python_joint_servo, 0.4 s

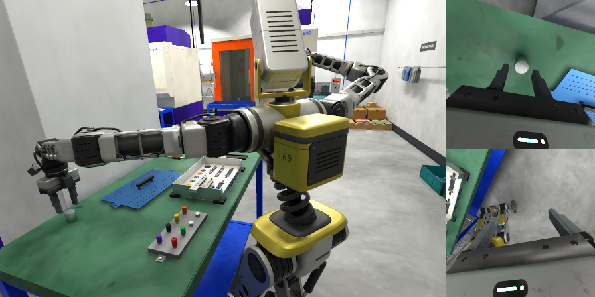R joints 0 107 33 115 -59 111 -144, 293 -362 321, 0 0 -100, 0 -100 0, 110. L joints 89 70 -100 48 97 -81 -162, 427 621 66, 0 0 -100, 65 -76 0, 48. Torso joints 429. Base. Camera -458 479 478, 83 -46 -32, -50 -86 -5
right.servo_j([-0.002, 1.866, 0.579, 2.005, -1.030, 1.929, -2.520])
right.gripper.move(0.110)
left.servo_j([1.549, 1.219, -1.749, 0.842, 1.697, -1.420, -2.821])
left.gripper.move(0.048)
torso.move(0.429)
base.move(0.000, 0.000, 0.000)

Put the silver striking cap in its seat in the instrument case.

left.servo_j([1.543, 1.219, -1.749, 0.845, 1.695, -1.410, -2.816])
